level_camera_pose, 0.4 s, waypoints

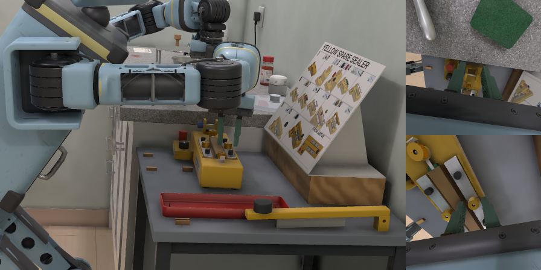R 104 450 1680, 0 100 0, 99 0 -15, 30. L 43 349 1909, 0 100 -1, 100 0 9, 29. Base. Camera 536, 2 25 97, 100 -9 0
R526612670500600500599500485030 L511587727500600499600500509029 B500500500

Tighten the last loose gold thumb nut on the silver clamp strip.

R526612670500600500572500570030
